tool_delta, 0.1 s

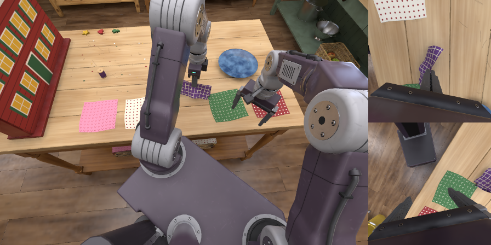R 250 591 329, 0 100 0, -77 0 64, 110. L 48 627 508, 0 100 -1, 19 1 98, 2. Camera 698, 0 90 44, 100 0 0

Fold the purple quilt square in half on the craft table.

R500500500 L500530513502500500498
